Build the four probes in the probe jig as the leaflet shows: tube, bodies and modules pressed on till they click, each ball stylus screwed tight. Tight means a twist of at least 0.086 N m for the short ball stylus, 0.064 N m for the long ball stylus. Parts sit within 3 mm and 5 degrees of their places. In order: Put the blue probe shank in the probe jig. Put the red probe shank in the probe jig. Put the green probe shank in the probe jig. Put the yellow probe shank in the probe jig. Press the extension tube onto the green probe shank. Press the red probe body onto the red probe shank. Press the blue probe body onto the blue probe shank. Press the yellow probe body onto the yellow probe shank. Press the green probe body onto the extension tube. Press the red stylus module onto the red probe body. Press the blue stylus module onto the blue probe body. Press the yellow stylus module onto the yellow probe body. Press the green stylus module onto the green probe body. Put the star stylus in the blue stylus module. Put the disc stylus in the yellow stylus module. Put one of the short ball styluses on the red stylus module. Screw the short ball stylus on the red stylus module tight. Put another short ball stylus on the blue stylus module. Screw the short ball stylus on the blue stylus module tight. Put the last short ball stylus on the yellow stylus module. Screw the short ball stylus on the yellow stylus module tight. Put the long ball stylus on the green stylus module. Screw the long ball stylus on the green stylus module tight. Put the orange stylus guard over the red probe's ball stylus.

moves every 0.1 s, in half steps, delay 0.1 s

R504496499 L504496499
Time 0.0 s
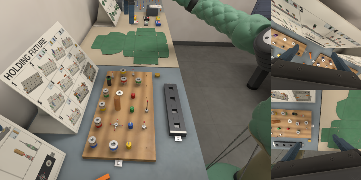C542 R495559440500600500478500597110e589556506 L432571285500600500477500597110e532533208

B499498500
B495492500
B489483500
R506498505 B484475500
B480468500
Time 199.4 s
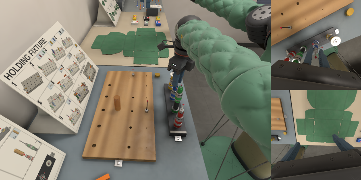C542 R515559496501600500478500597110e609556561 L544601376499600500558501581021e558531252

L502496499500388500500
L501496498500386500500
L504498499500388500500e501476510
L503498497500390500500
L502496499501388502500
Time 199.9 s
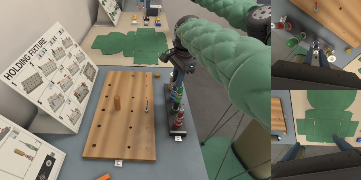C542 R515559496501600500478500597110e609556561 L544601376500600499461501592021e559523253

L502496499501388502500e503472511
L504498499502388499500
L504498499502420499500
L501498498500464500500
hold
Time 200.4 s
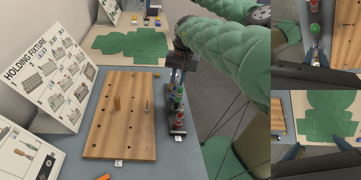C542 R515559496501600500478500597110e609556561 L544601376500600500405500530021e561516254

hold
L504496499500502500479
hold
hold
hold
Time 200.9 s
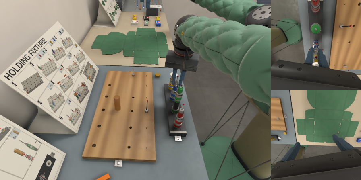C542 R515559496501600500478500597110e609556561 L544600376500600500404500529014e561516255

hold
L501498498501532502500e493512504
L502500499501578502500
L502500499500606500500e487538498
L501502498500612500500
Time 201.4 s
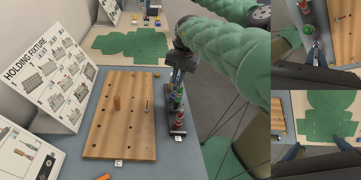C542 R515559496501600500478500597110e609556562 L544600376500600500421500561013e561517254

L501502498500614500500e487540500
L504502499500612500500
L504502499500612500500
L504502499500614500500e489536504
L502502499500614500500
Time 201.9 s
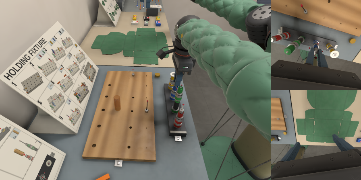C542 R515559496501600500478500597110e609556561 L544601376500600500512500599013e559526252

L502502499500612500500
L504502499500610500500e490532503
L504502499500612500500
L504502499500612500500
L504502499500614500500e491532505
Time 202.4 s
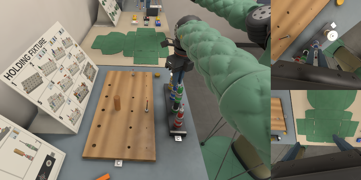C542 R515559496501600500478500597110e609556561 L544601376500600500591500542013e558533251

L504502499500614500500
L504502499500612500500
L504502499500612500500e493526504
L504502499500612500500
L504502499500612500500
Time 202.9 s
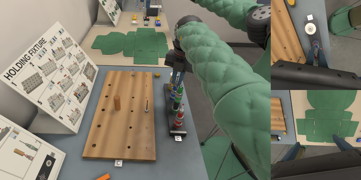C542 R515559496501600500478500597110e609556561 L544601376500600500583500444013e557539251

L504502499500614500500e493528504
L504502499500614500500
L504502499500612500500
L504500499500614500500e494528506
L502500499500614500500
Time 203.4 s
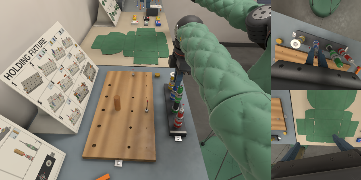C542 R515559496501600500478500597110e609556562 L544601376500600500495500400013e556545251

L502500499500614500500e494522508
L504500499500610500500
L504500499500614500500e495518506
L504500499500592500500
L504500499500548500500
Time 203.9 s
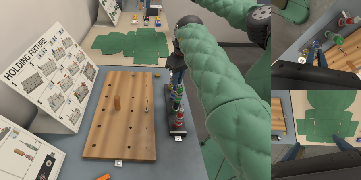C542 R515559496501600500478500597110e609556561 L544601376500600500412500453013e555549251

hold
hold
L504500499500500500510
L504500499500500500508
hold
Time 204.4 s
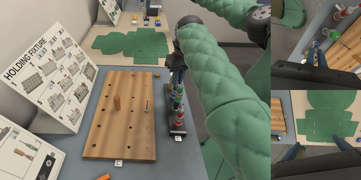C542 R515559496501600500478500597110e609556561 L544601376499600500406499465013e555549251

hold
L502498499502494499500
L502492499502458499500
L501484498500414500500e499486502
L503480497500390500500e500474506
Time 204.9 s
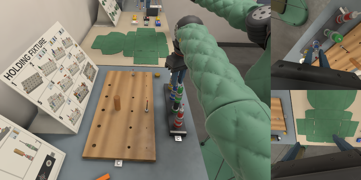C542 R515559496501600500478500597110e609556561 L544600376500600500416500446021e555550251

L504482499500388500500e500474506
L504488499500390500500e499484504
L502492499500388500500e499482504
L501496498500388500500e500480506
L501498498500388500500
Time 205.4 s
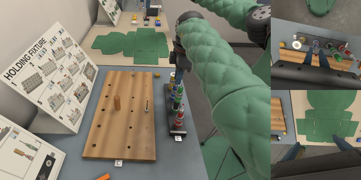C542 R515559496501600500478500597110e609556561 L544598376500600500501500400021e556542251

L502498499500386500500
L502496499500386500500e499484504
L504496499500388500500
L504498499500388500500e501478504
L504498499500390500500
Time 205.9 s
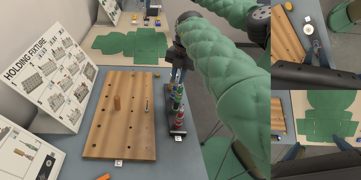C542 R515559496501600500478500597110e609556561 L544598376500600500587500450021e557537251

L502496499500386500500
L501498498500386500500e501476510
L501498498500388500500
L504496499501386502500
L504496499500388500500e501476510
